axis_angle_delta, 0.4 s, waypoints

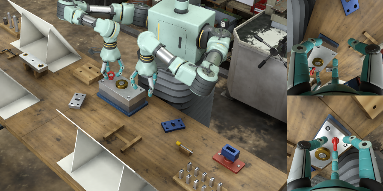R 345 -181 121, 3 -1 -100, -100 0 -3, 46, tips 0 -31 147, 27 16 146, -26 15 146. L 383 50 164, 0 0 -100, 57 82 0, 76, tips 0 46 147, 40 -23 147, -40 -23 147. Camera 1532 830 1243, -64 -44 -63, -57 82 1

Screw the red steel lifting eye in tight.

right position: 0.0 0.1 0.1; rotation: -0.02 0.01 1.00 56.3; gripper: 4.6; thumb: 0.0 0.0 0.0; index: 0.0 0.0 0.0; middle: 0.0 0.0 0.0
left position: 0.0 0.0 0.0; gripper: 7.6; thumb: 0.0 0.0 0.0; index: 0.0 -0.1 0.0; middle: 0.0 0.0 0.0
